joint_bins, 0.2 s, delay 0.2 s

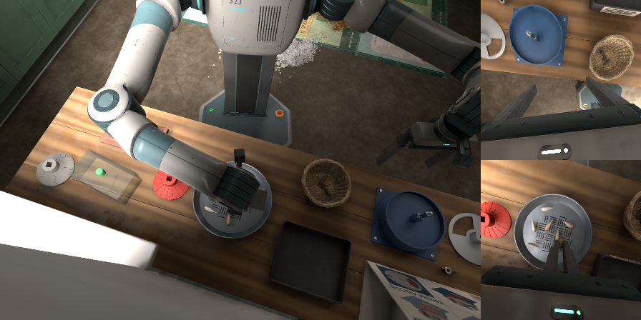R joints 87 14 -81 77 -84 100 73, 633 -18 82, -19 3 -98, 15 99 0, 11. L joints 72 64 -49 110 91 -116 43, 521 433 158, 0 0 -100, 0 -100 0, 128. Torso joints 602. Base. Camera 847 -25 851, -40 1 -91, -4 100 2

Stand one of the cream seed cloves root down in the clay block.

128 146 128 162 118 122 118 15 128 128 128 128 128 128 128 255 128 128 128 128
